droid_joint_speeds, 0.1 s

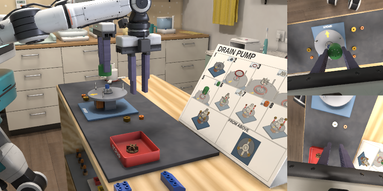R joints 105 11 -100 27 -77 100 -99, 636 -220 148, 0 0 -100, 91 42 0, 29. L joints 109 1 -91 57 -73 100 -101, 514 -15 171, -1 0 -100, -35 94 0, 48. Torso joints 306. Camera 613 -1081 416, 4 95 -32, 100 -4 0

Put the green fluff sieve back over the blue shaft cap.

[0.00, 0.00, 0.00, 0.00, 0.00, 0.00, 0.00, 0.78, -0.06, -0.36, -0.03, -0.49, -0.05, -0.02, -0.14, 0.64, 0.000]
